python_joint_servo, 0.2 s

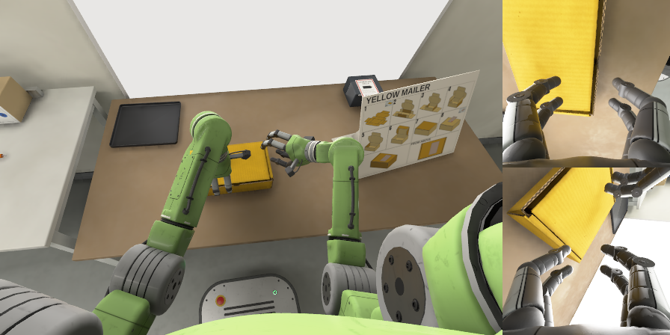R joints 15 -29 53 78 74 -91 -42, 529 -135 874, 54 59 -60, 34 50 80, 44, tips 18 -30 147, 18 30 146, -18 30 147, -18 -30 147. L joints -24 -23 78 48 41 -123 67, 464 34 849, 7 0 -100, -100 -2 -7, 76, tips 18 46 146, 18 -46 146, -18 -46 146, -18 46 146. Torso joints 701. Base. Camera 98 -10 1531, 49 -7 -87, -13 -99 0
right.servo_j([0.268, -0.509, 0.918, 1.361, 1.297, -1.588, -0.732])
right.gripper.move(0.044)
right.move_thumb(0.018, -0.030, 0.147)
right.move_index(0.018, 0.030, 0.146)
right.move_middle(-0.018, 0.030, 0.147)
right.move_ring(-0.018, -0.030, 0.147)
left.servo_j([-0.419, -0.400, 1.359, 0.843, 0.718, -2.150, 1.176])
left.gripper.move(0.076)
left.move_thumb(0.018, 0.046, 0.146)
left.move_index(0.018, -0.046, 0.146)
left.move_middle(-0.018, -0.046, 0.146)
left.move_ring(-0.018, 0.046, 0.146)
torso.move(0.701)
base.move(0.000, 0.000, 0.000)

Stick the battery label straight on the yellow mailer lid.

right.move_thumb(0.018, -0.031, 0.147)
right.move_index(0.018, 0.029, 0.146)
left.servo_j([-0.395, -0.423, 1.360, 0.880, 0.721, -2.127, 1.137])
left.gripper.move(0.075)
left.move_index(0.018, -0.044, 0.146)
left.move_middle(-0.018, -0.044, 0.146)
left.move_ring(-0.018, 0.044, 0.146)
